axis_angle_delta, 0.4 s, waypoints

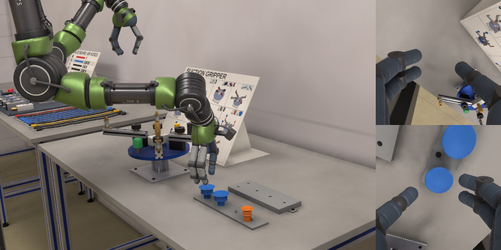R 474 -296 72, 0 0 -100, -71 -70 0, 49, tips 0 -34 145, 12 33 146, -12 32 147. L 429 347 346, 0 0 -100, 81 -58 0, 40, tips 0 29 146, 12 -28 147, -12 -28 147. Base. Camera 76 -1347 490, 31 92 -25, 94 -33 -5

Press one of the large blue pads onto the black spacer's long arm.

right position: 0.1 0.0 -3.2; rotation: -0.12 -0.99 -0.02 0.4; gripper: 5.0; thumb: 0.0 0.0 0.0; index: 0.0 0.1 0.0; middle: 0.0 0.0 0.0
left position: 0.0 0.0 0.0; gripper: 4.0; thumb: 0.0 0.0 0.0; index: 0.0 0.0 0.0; middle: 0.0 0.0 0.0
base: 0.0 0.0 0.0
